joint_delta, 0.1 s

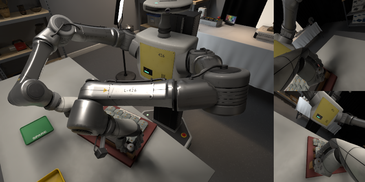R joints 111 37 -122 67 -17 90 50, 593 -65 81, 0 0 -100, -92 38 0, 21, tips 15 31 134, 26 68 135, 6 69 135, -11 47 60. L joints 104 50 -89 94 134 -110 -138, 565 189 80, 1 -1 -100, 92 -38 1, 22, tips 15 -32 134, 26 -69 136, 7 -70 135, -11 -47 60. Torso joints 556. Base. Camera 771 408 589, -58 -50 -64, -63 78 -4

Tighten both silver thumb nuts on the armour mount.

R500500500500500500500506t499497500i500504500m500504500r500500500 L500500500501500501500507t499504500i500496500m500495500r500500500 B500500500
